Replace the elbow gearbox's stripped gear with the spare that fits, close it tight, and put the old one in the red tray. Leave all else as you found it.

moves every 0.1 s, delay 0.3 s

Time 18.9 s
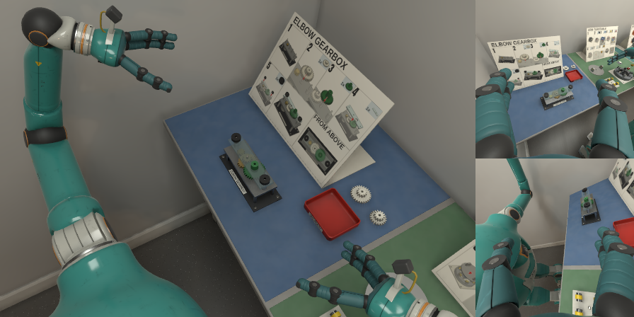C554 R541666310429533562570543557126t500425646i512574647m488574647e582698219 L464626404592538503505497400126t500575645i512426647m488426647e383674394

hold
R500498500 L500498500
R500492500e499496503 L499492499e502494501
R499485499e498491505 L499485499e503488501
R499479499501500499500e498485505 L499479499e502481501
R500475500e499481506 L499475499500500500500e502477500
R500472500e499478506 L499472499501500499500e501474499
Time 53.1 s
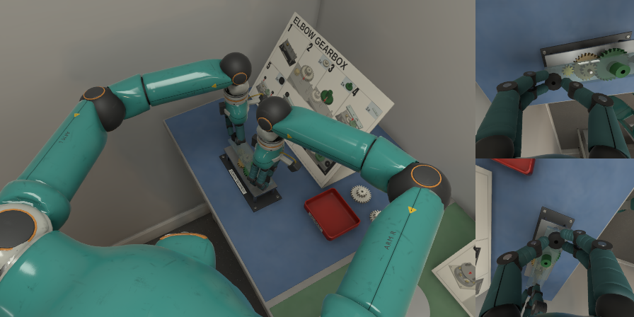C554 R518698379500600500456500410017t500483645i512516646m488518646e573630328 L499696413500600500545500411018t500518645i512483646m488483646e430642385

R498500499501447499500 L500500501500447500500
R498500499501447500500 L500500501500447500500
R499500499501446500500e500497500 L500500501500446500500
R499500498501446500500 L500500500501446501500
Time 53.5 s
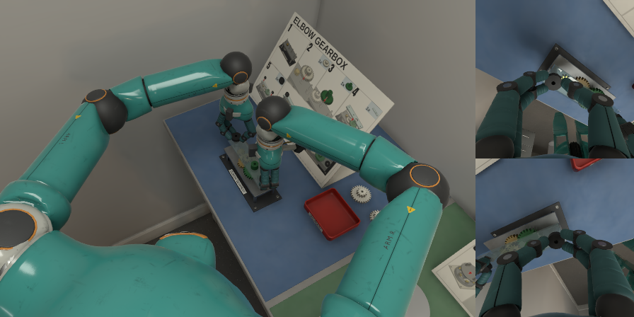C554 R518698379500600500533500406017t500483645i512516646m488518646e573630328 L499696413500600500595500470018t500518645i512483646m488483646e430643384

R499500498501446500500 L500500500501446501500
R499500498501446500500 L500500501500447500500e501508499
R500500498501446500500 L499500500500447500500
R500500498501447500500 L499500500500446500500
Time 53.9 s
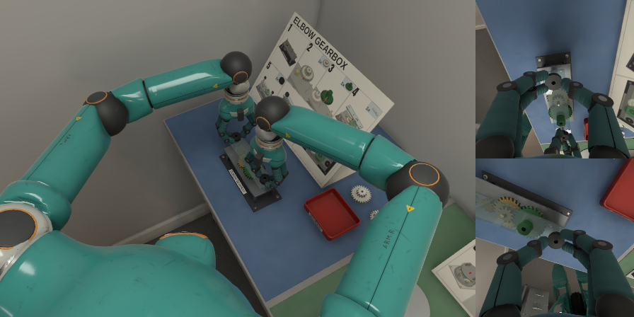C554 R518698379500600500591500458017t500483645i512516646m488518646e573630328 L499696413500600500588500547018t500518645i512483646m488483646e431644384

R500500498501447500500 L500500500500446500500
R501500498501446500500 L499500500500446500500
R501500498501446500500 L499500500500447500500
R501500499501447500500e500497499 L499500500500447501500
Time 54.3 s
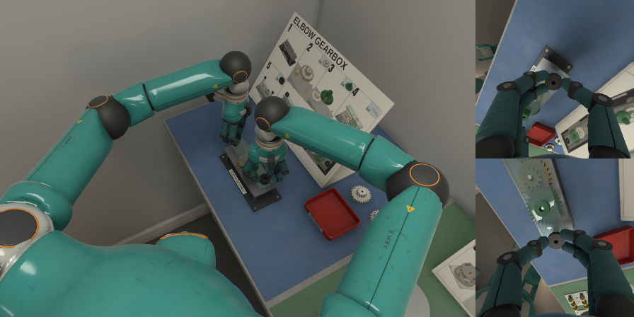C554 R517698378500600500594500535017t500483645i512516646m488518646e573630329 L499696414500600500528500596018t500518645i512483646m488483646e431647384

R501500499501447500500 L500500499500446501500
R501500499501446500500 L500500499501446500500e502509498
R501500500501446500500 L500500499500446500500
R501500500501446499500 L500499499500447500500
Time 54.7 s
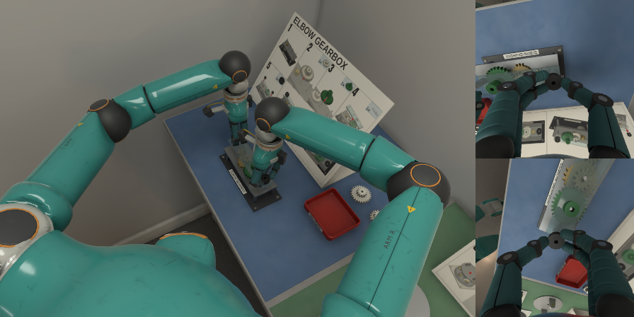C554 R518698378500600500540500591017t500483645i512516646m488518646e573630328 L498696414500600500451500587018t500518645i512483646m488483646e431649383

R501500500501450499500 L500499499500451500500
R501500500500469500500 L500500499500469500500
R501500501500489500500 L500500500500488500500
R500500501500498500500
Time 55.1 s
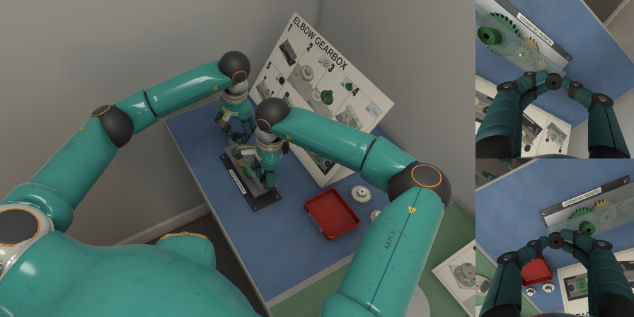C554 R518698378500600500464500593017t500483645i512516646m488518646e573630328 L498696413500600500404500528018t500518645i512483646m488484646e432653382

hold
Rt500515494i500490497m500488496 Lt500485494i500512495m500510496
Rt500505498i500497499m500496499 Lt500495498i500504499m500504499
Rt500499500i500501500m500501500 Lt500501500i500499500m500499500
R500499500500501500500t500498500i500502500m500502500 L501499500500501500500t500502500i500498500m500498500
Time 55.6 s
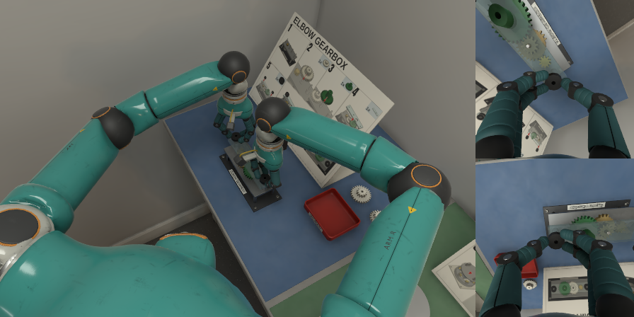C554 R518698378500600500455500589019t500482645i512517646m488518646e573630328 L498696413501600500402501518019t500519645i512482646m488483646e432653382

R500498500500502500500t500497500i500503500m500503500 L500498500500502500500t500503500i500497500m500497500
R501498500500509500500t500497500i500504500m500504500 L500498500500509500500t500504500i500496500m500496500
R500498500500518500500t500494500i500506500m500506500 L500498500500518500500t500506500i500494500m500494500
R500499500499533501500i500506500m500504500 L500499500500533500500
R499500500499546501500 L500500501500546500500m500496500
R499501500499552500500t500498500 L500500501500552500500
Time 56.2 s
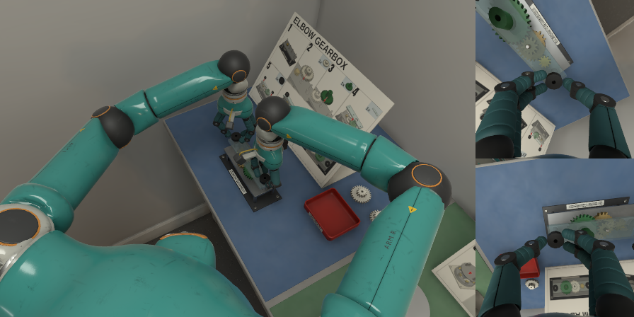C554 R518697378500600500464500593026t500478645i512520646m488522646e573630328 L498695413501600500404501528026t500523645i512479647m488480646e432652382

R499500500499553500500m500501500e499496501 L501499501500553500500
R499500500499554500500 L501500500500554500500
R500500500499554500500 L501500500500554500500
R500500500499554500500 L501500500500554500500
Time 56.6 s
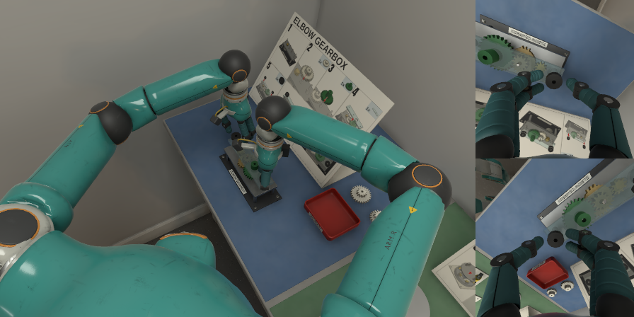C554 R518697378500600500530500595034t500474645i512525646m488525646e573629328 L498695414500600500442500582035t500527645i512475647m488475646e431649383

R500499501499554501500 L500500500499553500500e500497500
R500500501499554501500 L500500500499553500500
R500500501499553500500 L501500500500554500500
R500500500499553500500 L501500500500554500500
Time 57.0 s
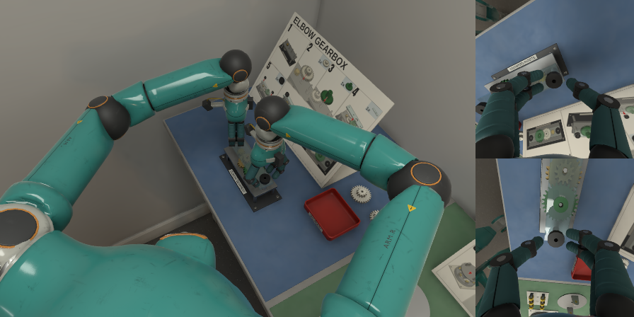C554 R518697378500600500589500545035t500473645i512525646m488526646e573629328 L499695414500600500518500598035t500527645i512474647m488475646e431646384

R500500501499554500500 L501499499500554499500
R500500501499554500500 L500500499500554499500
R500500500499553500500 L500500499500554500500
R501500500499553500500 L500500500500553500500
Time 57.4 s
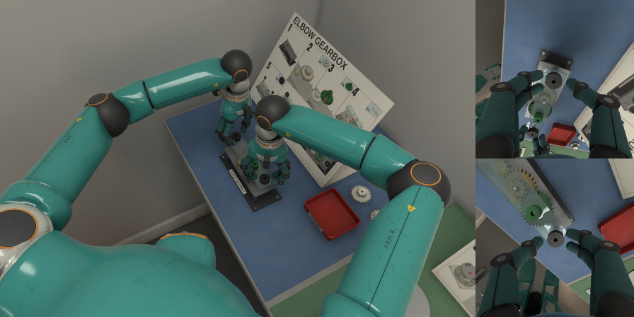C554 R518697378500600500595500468035t500473645i512525646m488526646e573629328 L499695413500600500583500556035t500527645i512474647m488475646e431644384

R501500500499554500500 L500500500500553500500
R501500500499554500500 L499500499499553500500
R501500500499554500500 L500500499499554500500e499500500
R501500500499553500500e500496500 L500500499500554500500
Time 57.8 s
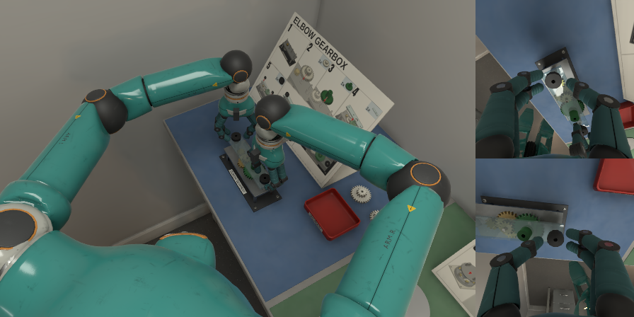C554 R518697378500600500543500410035t500473645i512525646m488526646e573629328 L499695413500600500598500480035t500527645i512474647m488475646e430642385

R500500500499553500500 L499501499500554500500
R500499500499554500500 L499499500500553500500
R501501499499554501500 L499500500499553500500
R501501499499553501500 L500499500500554500500
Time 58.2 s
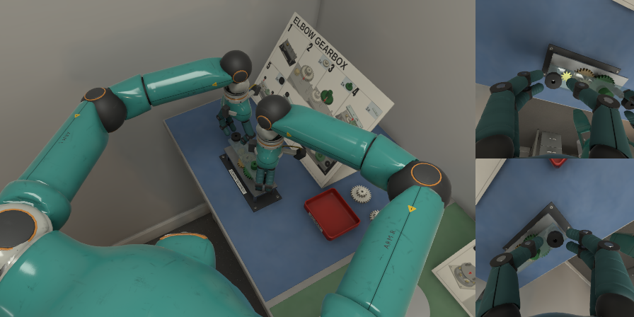C554 R518697378500600500466500406035t500473645i512525646m488526646e573628328 L499695413500600500554500416035t500527645i512474647m488475646e430641385

R501500500499553500500 L499500500500554500500
R500500500499554500500 L499500500499553500500
R500500499499550500500 L499500501499550500500
R500500499500532500500 L500500501500532500500
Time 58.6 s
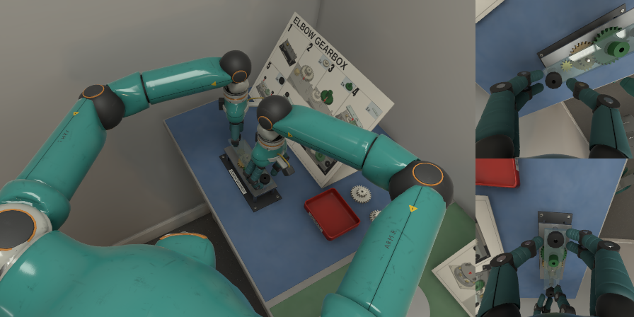C554 R519697378499600500409499459035t500473645i512525646m488526646e573629328 L499695413500600500477500403035t500527645i512474647m488475646e429639385

R500500500500512500500
hold
hold
Rt500504500i500497500m500497500 L500501499t500497500i500504500m500503500
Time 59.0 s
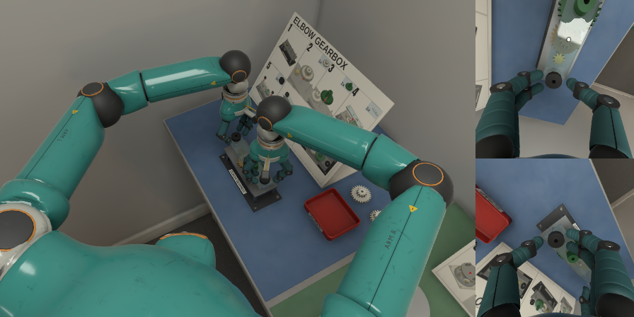C554 R518697378500600500401500516035t500473645i512525646m488526646e574629328 L498695413500600500428500431035t500527645i512474647m488475646e429638385

R500501500500499500500t500511500i500489500m500489500 L500502499t500489500i500511500m500511500
R500502500t500509500i500492500m500492500 L500503500
R500502500500499500500t500505498i500497499m500496499 L500502500500499499500t500496499i500504499m500503500
Rt500511495i500492497m500492497 Lt500490496i500508497m500508497
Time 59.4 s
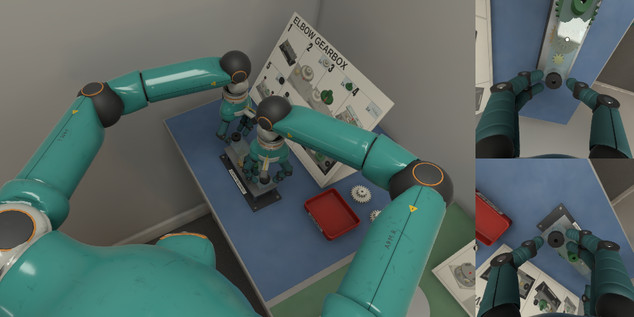C554 R518697378500600500401500516029t500477645i512523646m488523646e573629328 L498695413500600500428500431029t500524645i512478647m488477646e429638385

R500502500500499500500t500519492i500486495m500486495 Lt500482492i500513495m500513495
Rt500519492i500485495m500485495 L500501500t500481491i500514494m500515494
R500500500500498500500 L500501500500498500500t500481492i500514495m500516494
R500500500500492500500t500518492 L500500500500491500500i500514495
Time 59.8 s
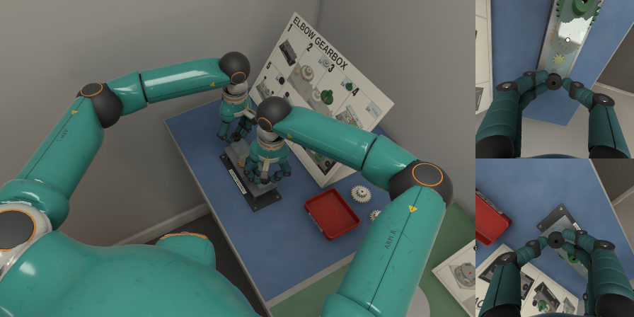C554 R519698378500600500401500515019t500482644i512518645m488518646e573629328 L498695413501600500428501430019t500518644i512483646m488482646e429639385

R500500501500482500500 L500500500500482501500
R500500501500467500500 L500500500500467501500
R499500501501454500500 L500500500500454500500
R499500501501448499500 L500500500500448500500e501507499
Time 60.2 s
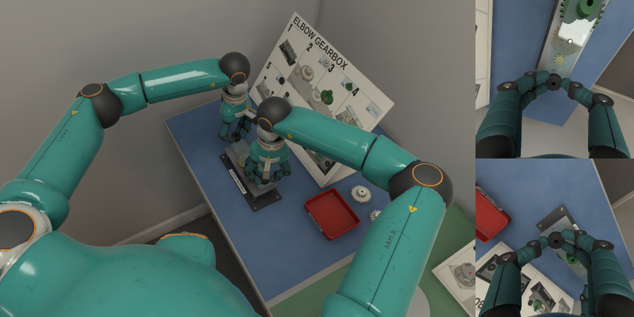C554 R519698378500600500400500501018t500482644i512518645m488517646e573629328 L499696413500600500438500421017t500517644i512484646m488482646e429639385

R499500500501446499500 L500500500500447500500
R499500500501446500500e499497500 L500500500500446500500
R499500500501446500500 L500500500500446500500
R499500500501446500500 L500500500500446500500
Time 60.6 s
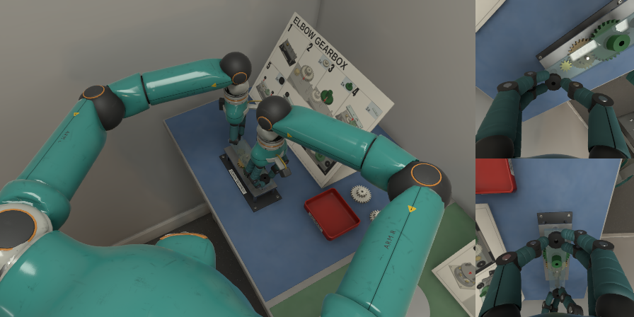C554 R518698378500600500425500434018t500482644i512518645m488517645e573629328 L499695413500600500507500400017t500517644i512484646m488482646e430641385

R499500500501447500500 L500500500500446500500
R499500499501447500500 L500500500500447500500
R499500499501446500500 L500500500500447500500
R499500499501446500500 L500500500500446500500
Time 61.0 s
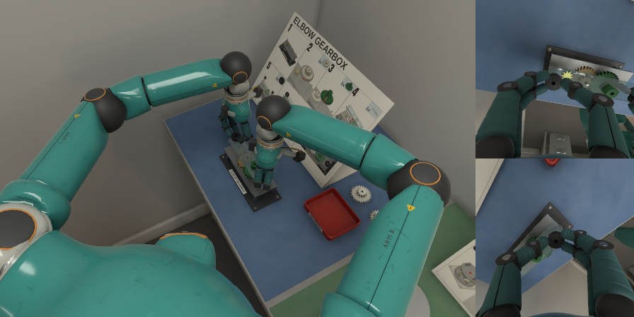C554 R518698379500600500494500400018t500482644i512518645m488517646e573629328 L499695413500600500576500435017t500518644i512484646m488482646e430642385

R499500499502446500500 L500500499500446500500
R499500499502446500500 L500500499500446500500
R500500499501447500500 L500500499500446500500
R500500499501447499500t500516494i500487496m500490497 L500500499500447500500e501508499
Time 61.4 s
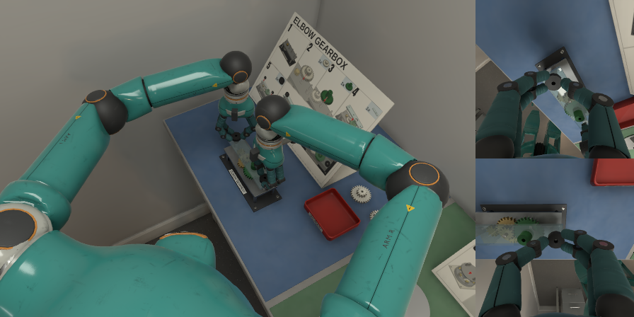C554 R518698379500600500568500426018t500482644i512518645m488517645e573630328 L499695413500600500600500509017t500518644i512484646m488482646e430643384

R500500499501446500500t500517493m500488496 L500500499500447500500
R500500499501446500500t500518492i500486495e501497500 L500500499500446500500
R500500499501447500500 L500500499500446500500
R500500499501447500500 L500500499500447500500
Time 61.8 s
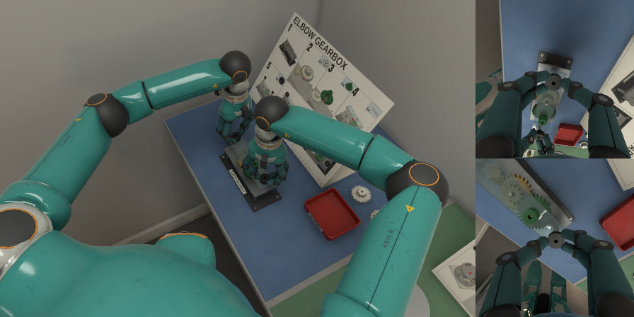C554 R517698378500600500600500497018t500482644i512518646m488517646e573630329 L499695414500600500563500578017t500518644i512484646m488482646e431646384

R501500499501446500500 L501500499500447500500
R501500499501446500500 L500500500500446500500
R501500500501447500500 L500500500500446500500
R501500500501447500500 L500500499500447500500
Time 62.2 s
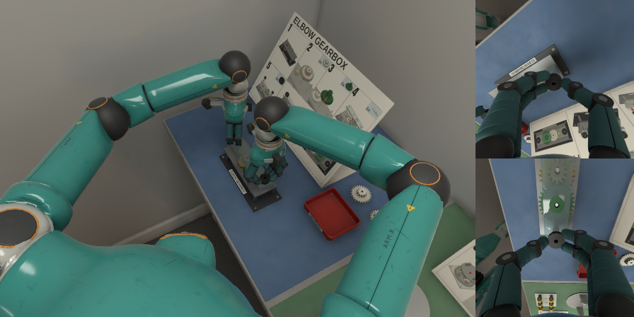C554 R518697378500600500572500569018t500482644i512518646m488517646e573629328 L498695414500600500489500599017t500518644i512484646m488482646e431648384

R501500500501446500500 L500501499500447500500
R500500500500446500500 L500501500500447500500e501501499
R500500500500450500500 L500500500500450501500
R500498500501469500500 L500497500500468501500
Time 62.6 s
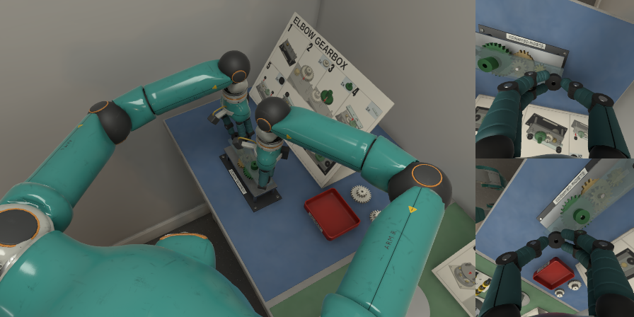C554 R518697378500600500501500600018t500482644i512518646m488517646e574630328 L498695413501600500421501561017t500518644i512484646m488482646e431650383

R500495500501489500500 L500495500500488500500
R500489500500498500500 L500489500t500484494i500511496m500515495
R500488500 L500488500t500488495i500508497m500512496
R500492500i500485495m500486495 L500492500
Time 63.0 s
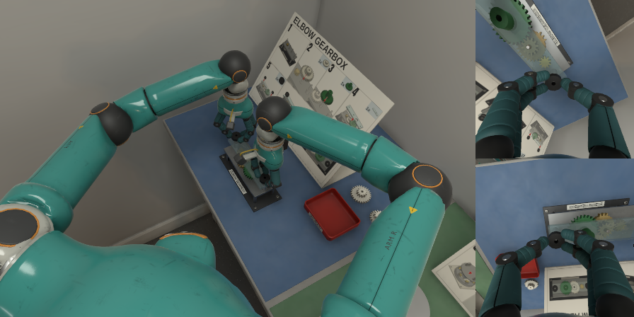C554 R518696378500600500455500589018t500482644i512518646m488517646e574629328 L498694413500600500402500518017t500518644i512484646m488482646e432650383

hold
hold
hold
R498495496 L498495500500506500500
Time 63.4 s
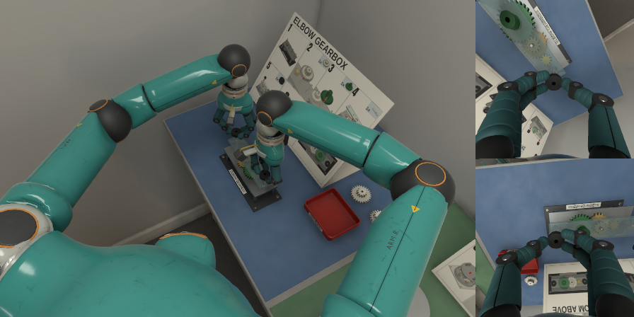C554 R518693378500600500455500589018t500482644i512518646m488517646e574628328 L498691413500600500402500518018t500518644i512484646m488482646e432648383

R495490491500499499500 L495492500500513500500
R490490484 L491492501500516500500e489491504
R487495478 L487495501500517500500e484489505
R485499474 L483496502500517500500e481491505
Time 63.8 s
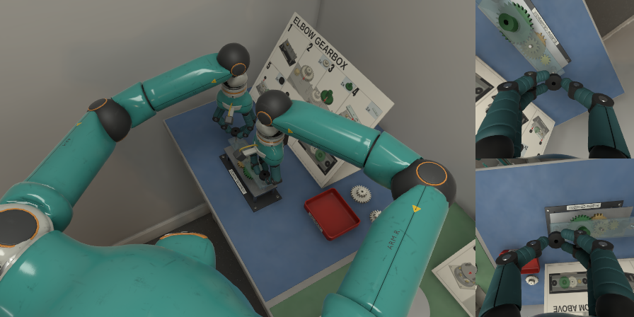C554 R517691376500600500454500589018t500482644i512518646m488517646e574626328 L497689413500600500404500527018t500518644i512484646m488482646e431647384

R484503473500499500500e501497499 L481497502500517500500e479491504
R485511475 L478500501500517500500e476491503
R487518479 L476501501500517500500e474493502
R490526484 L476506501499516500500
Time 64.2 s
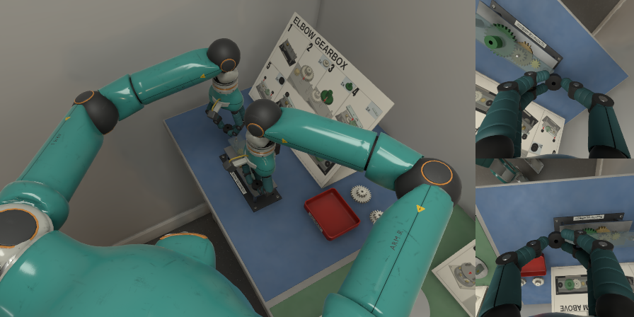C554 R511690365500600500454500589018t500482644i512518646m488517646e575625327 L490687414500600500413500550018t500518644i512484646m488482646e423643386

R493531489 L477511502499516500500
R496531494 L480518502500517500500
R497532496 L483527501500517500500
R498531498500499500500 L487536500500516500500
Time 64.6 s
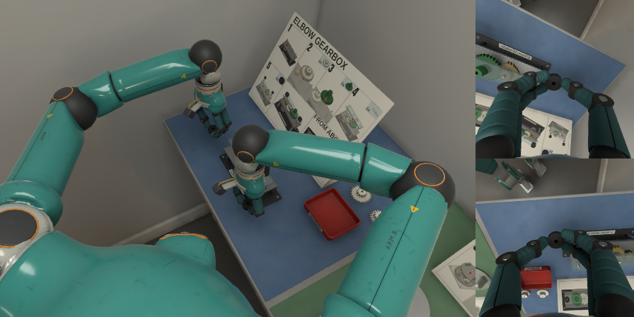C554 R506700358501600500453500588018t500482644i512517646m488517646e574630328 L480690414500600500429500570018t500518644i512484646m488482646e412642386

R499528499 L491543501500514500500
R500523500 L495543500500511500500
R500518500 L498538500500507500500
R500513500 L499528500500503500500
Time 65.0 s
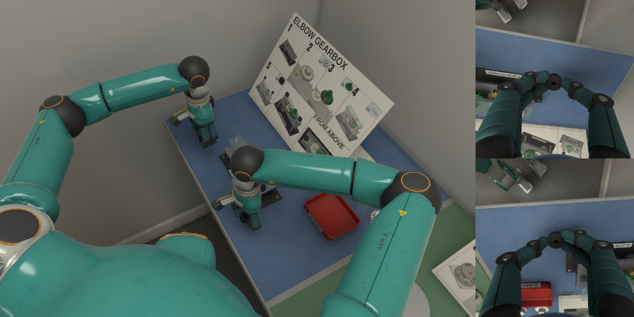C554 R505713357501600500452500588018t500482644i512517646m488517646e572638328 L474704415500600500447500585018t500518644i512484646m488482646e406649384

R500509500 L500518500
L500508500
hold
Lt500486495m500513495
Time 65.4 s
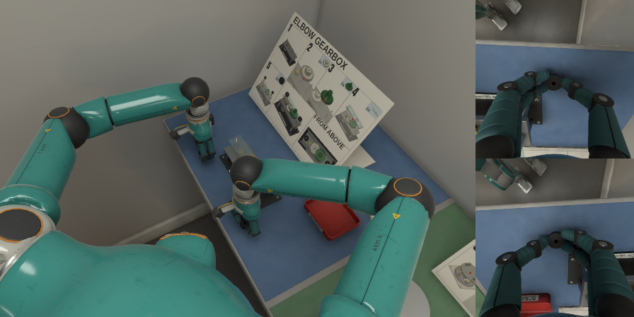C554 R505720357501600500452500588018t500482644i512517646m488517646e572642328 L474717415500600500453500588018t500518644i512484646m488482646e407654383

hold
Rt500513495i500488496m500490496 Lt500490497i500507498m500510497
Rt500505499i500496499m500496499 Lt500496499i500502499m500503499
Rt500499500i500501500m500501500 Lt500501500i500499500m500499500
R500500500t500498500i500502500m500502500 L500500500t500502500i500498500m500498500
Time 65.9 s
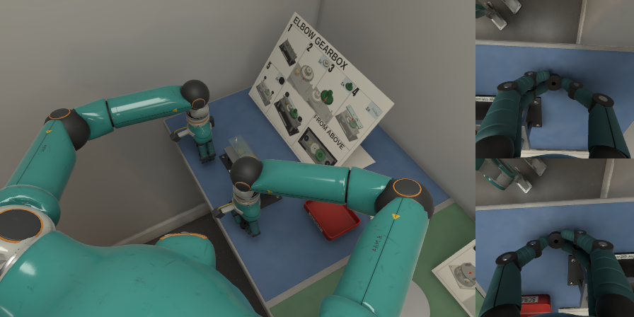C554 R505720357501600500452500588018t500482644i512517646m488517646e572642328 L474717415500600500453500588018t500518645i512484646m488482646e407655383

R500498500t500497499i500503500m500503500 L500498500t500503500i500497500m500497500
R500489500t500497500i500504500m500504500 L500488500t500504500i500496500m500496500
R501478500501501500500i500503500 L500476500500502500500t500513500i500486500m500487500
R502465500503506500500t500498500i500503500m500503500 L502463500500509500500t500514500i500485500m500486500
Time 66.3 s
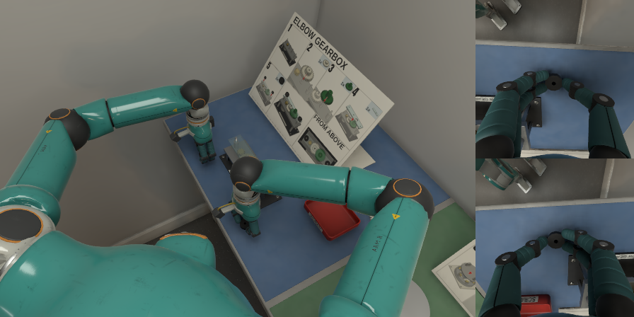C554 R505720357500600500452500588022t500480645i512519646m488519646e572642328 L474717415500600500453500588022t500520645i512482646m488481646e407655383

R504458500505513499500t500498500m500502500 L505455498500517500500i500487500
R511454502508519499500t500498500m500502500 L513452494500527500500m500494500
R518456504510524500500t500498501i500501501 L521457490500535500500
R528462506513529501500 L533468485499540500500
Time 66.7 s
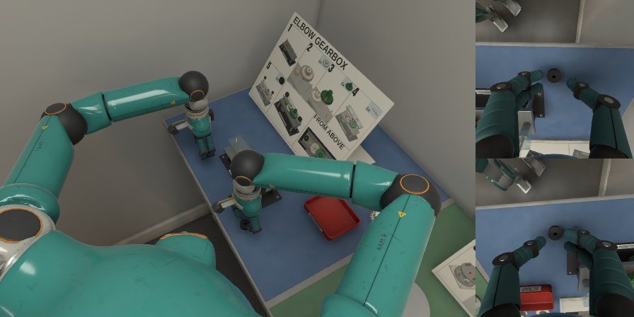C554 R506708357501600503458497591028t500477645i512523646m488523646e574634327 L474705414500600500461500592046t500532645i512470646m488469646e406647384

R536470509515531502500 L540480481499542501500
R542481512515531504500 L544492479500543501500
R545489513515530506500e527494467 L544499480500543500500
R542496511516532508500 L538505482500544499500
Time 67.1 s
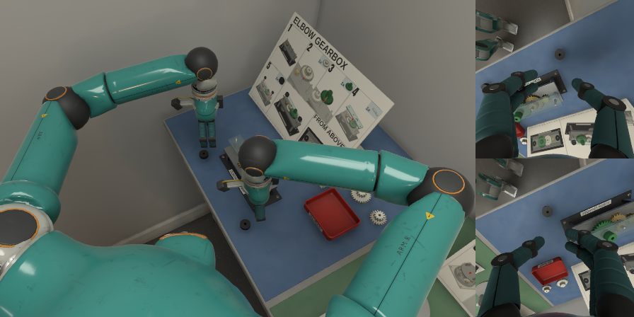C554 R515690359505598520495481598032t500475645i512524647m488524646e584624319 L485689409500600500513500599053t500536645i512466646m488465646e417640386

R538499510519534510500 L530509485500543499500
R537501509520534512500 L518517491500534500500
R538500510521533514500 L508524496500524500500
R538500510519529515500 L502525499500512500500
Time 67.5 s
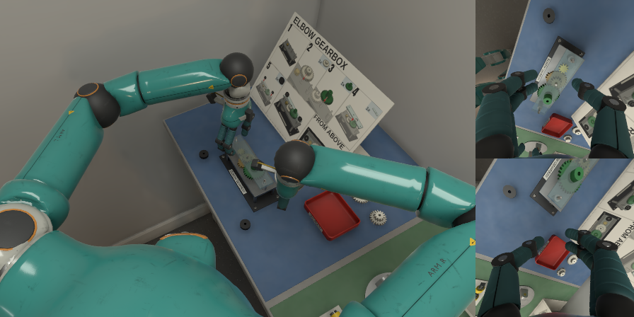C554 R534686365509591539542461582032t500475645i512524647m488524646e595624305 L502689401500600500570500571053t500536645i512466646m488465646e431639385

R534500510516523513500 L501520499500504499500
R521500506510513508500 L500510500
hold
hold
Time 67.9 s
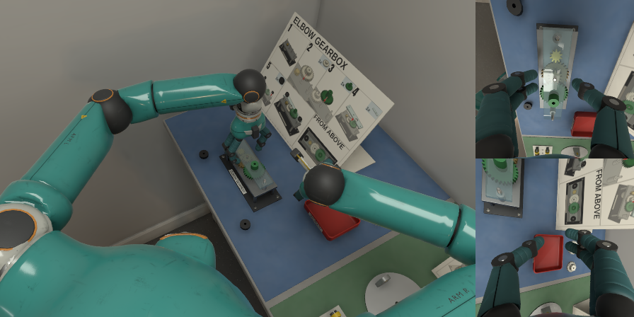C554 R550686370514579559580455541032t500475646i512524647m488524646e602630290 L506699399500600500588500547053t500536645i512466646m488465646e433644384

hold
hold
hold
Lt500496501i500504501m500504501
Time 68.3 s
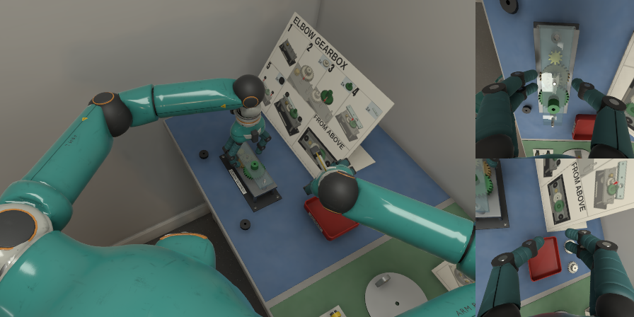C554 R553686371515576563584457532032t500475646i512524647m488524646e603630289 L506700399500600500588500547053t500536645i512466646m488465646e433644384

L500501500500499501500
Lt500495500i500505500m500505500
Lt500495500i500505500m500505500
Lt500494500i500505500m500505500
Lt500495500i500505500m500505500
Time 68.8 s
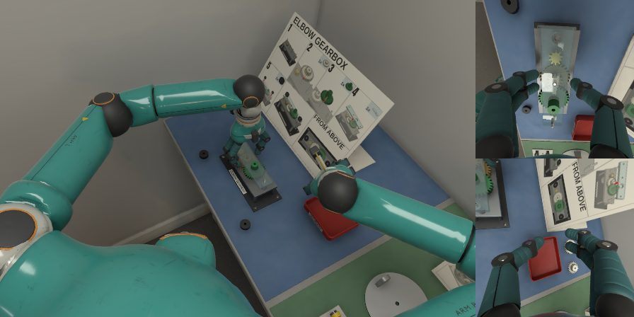C554 R553686371515576563584457533032t500475646i512524647m488524646e603630289 L506700399500600500588500548046t500532646i512469647m488469647e433644384

Lt500495500i500505500m500505500
Lt500499500i500501500m500501500
Lt500491497i500506498m500506498
L500499500t500483494i500512496m500512496
L500495500t500477491i500517494m500517494
